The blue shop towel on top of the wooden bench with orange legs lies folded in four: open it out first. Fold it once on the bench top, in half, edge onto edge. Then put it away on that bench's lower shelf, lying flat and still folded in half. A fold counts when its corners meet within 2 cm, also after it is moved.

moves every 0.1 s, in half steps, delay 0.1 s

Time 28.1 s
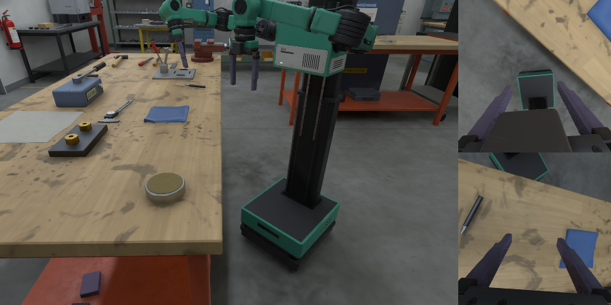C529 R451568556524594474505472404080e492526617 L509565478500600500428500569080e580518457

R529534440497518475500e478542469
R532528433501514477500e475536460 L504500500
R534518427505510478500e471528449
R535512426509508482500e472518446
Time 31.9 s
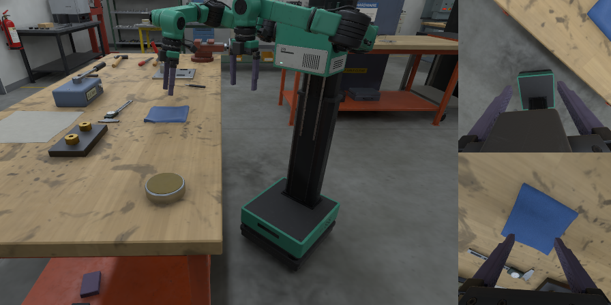C529 R441579501484598493541500409070e480515571 L509565478500600500428500569080e580518457

R506558502500494500500
R504544502499496502500
R504528502497498501500
R504512502
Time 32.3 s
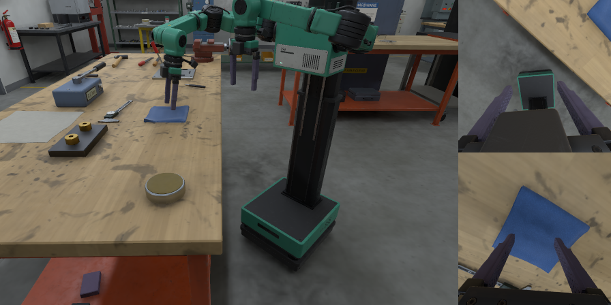C529 R441592501484598493545501411070e479520571 L509565478500600500428500569080e580518457

R504502502500498500500
hold
hold
hold
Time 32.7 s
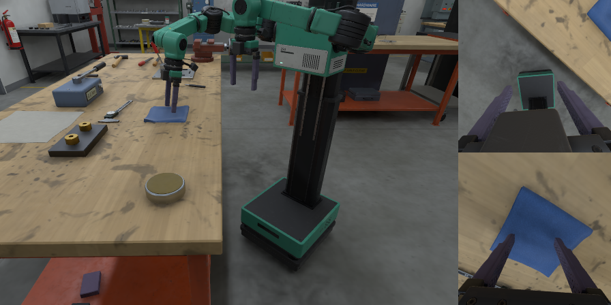C529 R441594501484598492546500411070e479521571 L509565478500600500428500569080e580518457

hold
R503496499
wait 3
R502500501
R502502501
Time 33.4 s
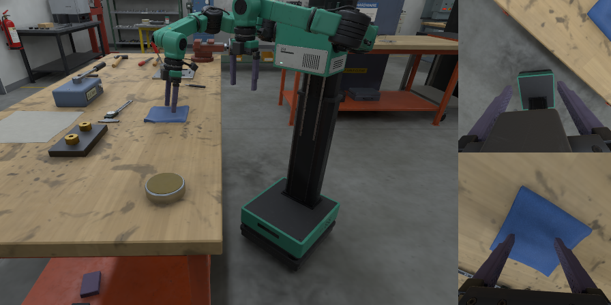C529 R441594501484598492546500411070e479521571 L509565478500600500428500569080e580518457

R503504499
R503504499
R504506502
R504506502
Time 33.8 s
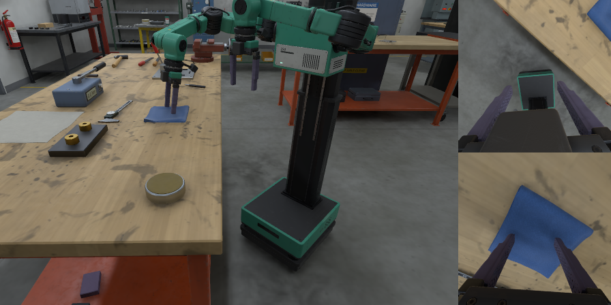C529 R441595501484598492546500411070e479521571 L509565478500600500428500569080e580518457

R504506502
R502506501
R502506501
R502506501
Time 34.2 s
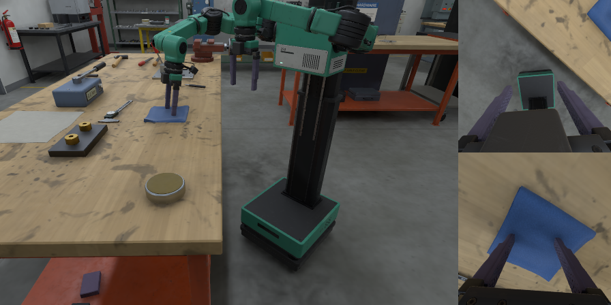C529 R441597501484598492546500411070e479522571 L509565478500600500428500569080e580518457

R504506502
R504508502
R502508501
R502498501
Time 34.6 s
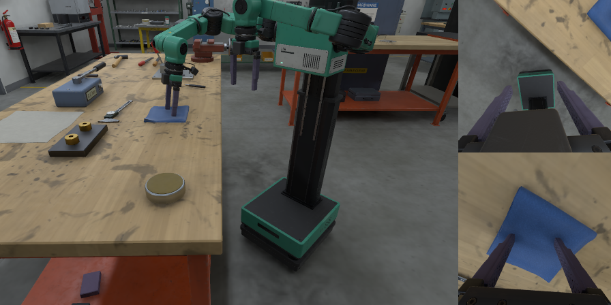C529 R441598501484598492546500411070e479523570 L509565478500600500428500569080e579518457

hold
hold
hold
hold
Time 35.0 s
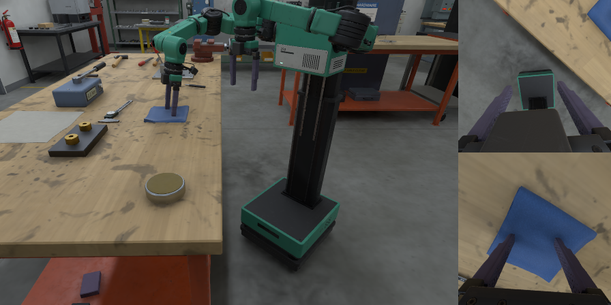C529 R441597501484598492546500411070e479522570 L509565478500600500428500569080e579518457

hold
R506502496500508500500 L504500491497512501460
R513502490499518497500 L506502481497528503460
R521502480497530497500 L510504465494550504460
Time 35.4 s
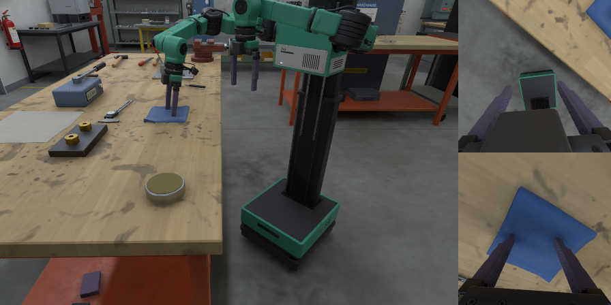C529 R441597501484598492544500410070e479522570 L509565478500600499430500572080e580518457

R528502475498542495500 L513506451491568507467
R532502470498548495500 L514508443488580508500
R532504468498552495500 L515508441488586508500
R532504468496552494500 L514508445487586506500e540508482
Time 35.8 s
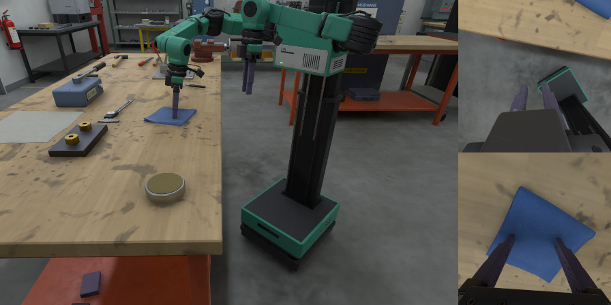C529 R446597496485599496517498402070e480522564 L511567468494600494470504595024e586521453

R532504468497552492500 L511508446487586506500e536506485
R532504468496554494500 L509508452487588501500e531508489
R532504468496554494500 L507508457486588497500e520508493
R532504468496552494500 L504508463487586495500e508506497
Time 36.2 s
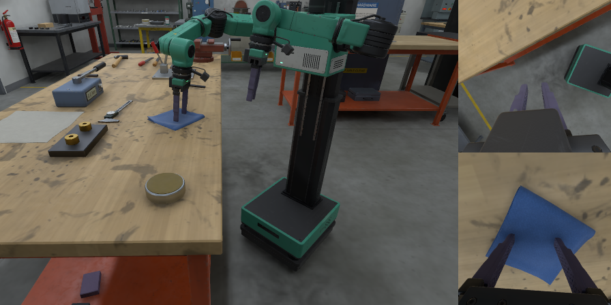C529 R453597488489599500474497404070e482523556 L514569456486599492541514590024e595523450

R532504468496552494500 L503508467485586494500e505504498
R532504468496554494500 L502508468485586494500
R532504470495554496500 L501508470486584492500
R532504470495552496500 L501508477486584492500
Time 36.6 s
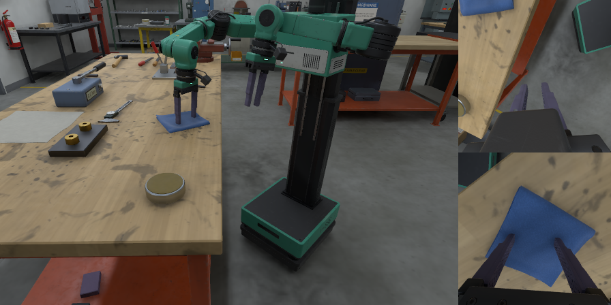C529 R459597482494600502443498418070e486524549 L514571449485598491583517553024e597524449

R530504469496552494500 L498508484486584492500
R530502469496552494500 L492506493488582493500
R528502473497548497500 L489508500488580493500e488500504
R522502479496536498500 L488508504487580495500e488496504
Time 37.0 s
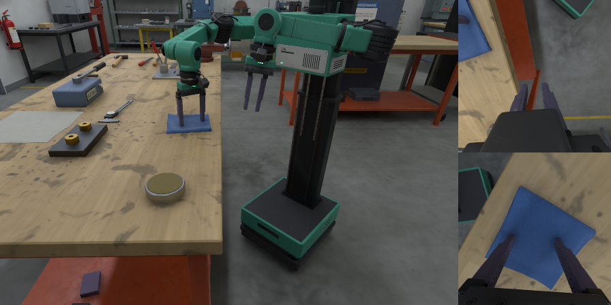C529 R465598475499600501414500449070e489526543 L513573445486599491598513485024e596525449

R516500487498522499500 L487508506487580495500e488500504
R509494495498512499500 L486506507486576497500e492500503
R504486500498506499490 L485508511484568502500
R509476510500508500490 L484508517482556512500
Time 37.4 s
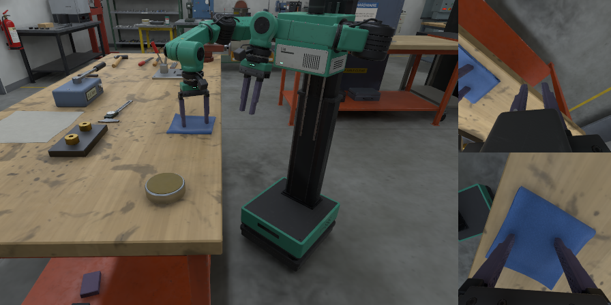C529 R468597472500600500407500462070e491527540 L510575446484598490578506438024e594525450

R517472522500512500460 L482506523483544521500
R527478535500522500464 L481506527483538526500
R535488547500530500500e476470549 L480508528482534529500
R537494552500534500500e479470547 L478508528482532529500
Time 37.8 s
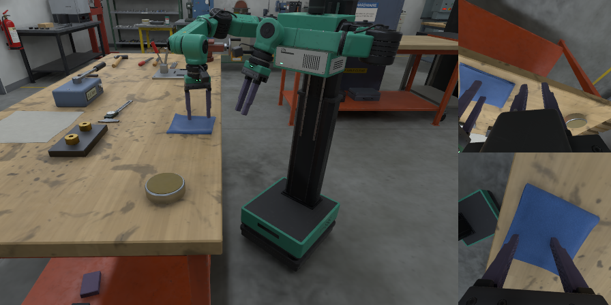C529 R472593477500600500403500475040e487522546 L505577450465592485548504412024e599527448

R536496549500534500500 L481508527485528526500
R530498538501526498500 L485506520490522520500
R520500525501516498500 L490502513492514514500
R510500513501508498500 L495502507495508507500
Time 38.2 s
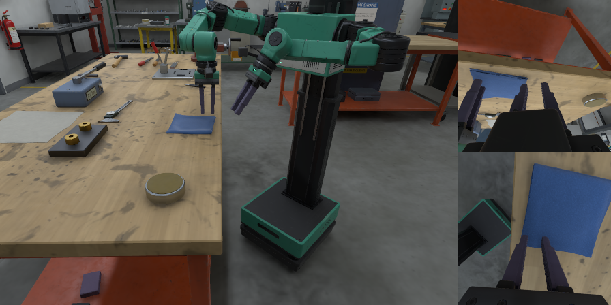C529 R478592486500600499400500496024e483517557 L501578455447583484530501405024e605531447

hold
L502498501
hold
hold
hold
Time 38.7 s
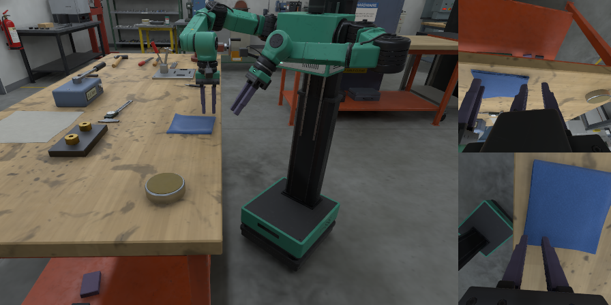C529 R479592487500600500400500498024e483517558 L501579456445582484527500404024e606532447

R501498503
R500500504 L504498502
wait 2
R502498501
hold
R502500501500502500500 L501498503
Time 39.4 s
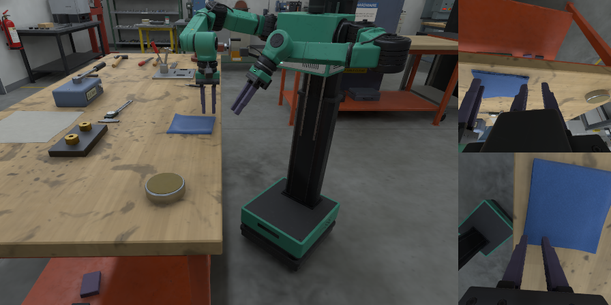C529 R479592487500600500400500498024e483517558 L501579456445582484528500404024e606532447

R500506500500504500500
R500510500500504500500
R501510498500504500500 L502498501
R501508498499506502500
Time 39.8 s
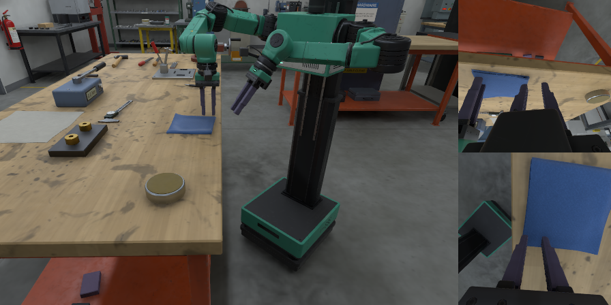C529 R479594487501600500400501500024e483517558 L501579456445582484528500404024e606532447

R501508498499506502500
R501508498500504500500
R502508501500504500500
R501506503
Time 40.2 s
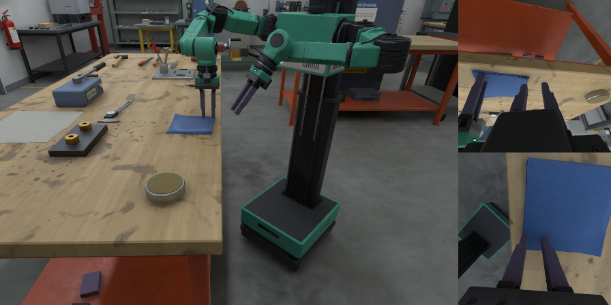C529 R478596486500600500400500504024e483518557 L501578456445582484528500404024e606532447

R501506503
R502506501
R502506501
R501508503
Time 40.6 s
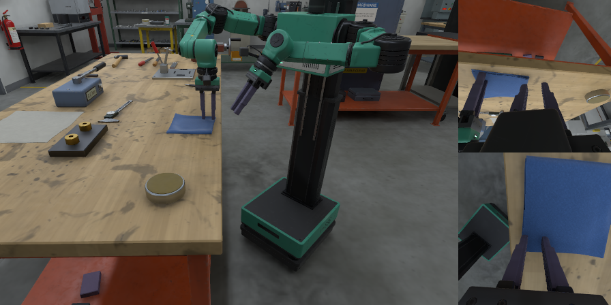C529 R478598486500600500400500505024e483519556 L501578456445582484528500404024e606532447

R501512503
R502500501
hold
hold
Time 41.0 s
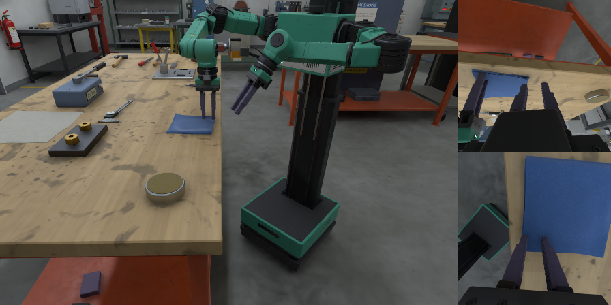C529 R479597486500600500400500505024e483519556 L501579456445582484528500404024e606532447

R501500503
R501500503
hold
R501500503500500500490 L501498503
R501500503500498500490 L502498505499502502500
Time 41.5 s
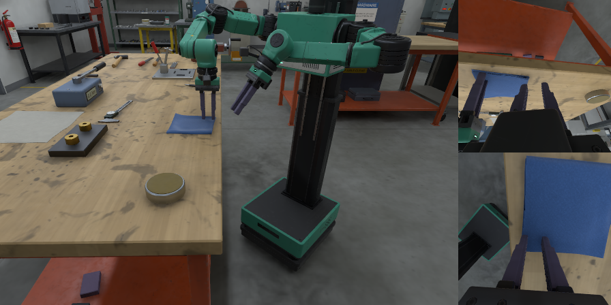C529 R478598486500600500400500505024e483519556 L501578456445582484528500404024e606532447

R501500503497498501495 L504498512498504504500
L501502520500506506500
R501500503496500500493 L498506527499508508500
L496506531498510510500
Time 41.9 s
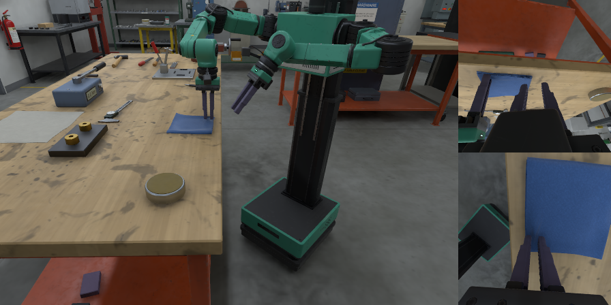C529 R479597486500600498400500504006e483519557 L501579459442580485524500403024e607533447

R499500502497500501495 L497504533498510510500
R499500502497500501500 L497506533500510511500
R500500500496500500500 L495506533500508511500
L495506533500510511500
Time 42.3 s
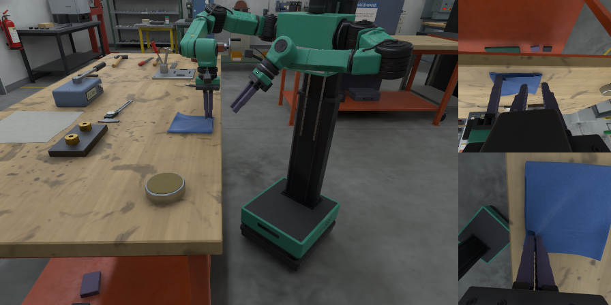C529 R479597486500600496400500504002e482519559 L500580465435575489517501401024e609536447

L495504533498510510500
L497506533498510510500
L497506533499510513500
L498506532499510513500
